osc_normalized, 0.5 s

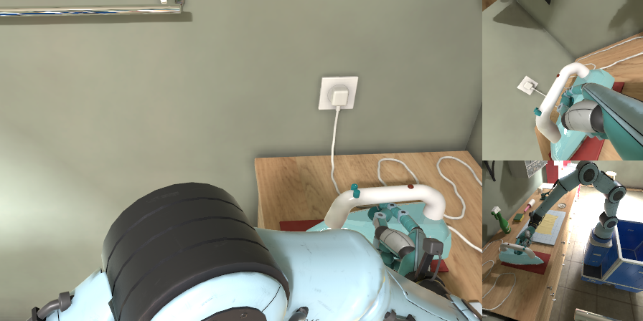R 766 460 96, -62 77 -18, 79 58 -21, 0, tips 39 93 112, 34 133 143, 6 48 76, -12 45 70, -26 44 65. Camera 515 -120 680, 5 80 -60, 100 -6 0

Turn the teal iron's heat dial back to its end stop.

[-0.054, 0.012, 0.002, 0.000, 0.000, 0.000, 1.00, 0.000, 0.000, 0.000, 0.006, -0.002, 0.003, 0.000, 0.000, 0.000, 0.000, 0.000, 0.000, 0.000, 0.000, 0.000]
